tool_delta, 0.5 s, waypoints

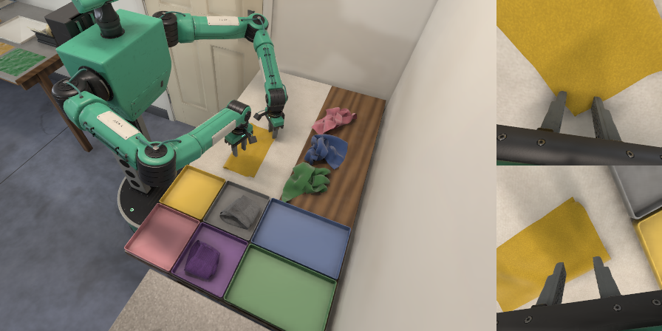R -36 911 788, 0 100 0, -71 0 -71, 38. L 116 999 975, -1 100 0, -34 0 94, 35. Base. Camera 1013, 0 79 61, 100 0 0

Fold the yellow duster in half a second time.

R500500500 L497501493500499501501 B500500500
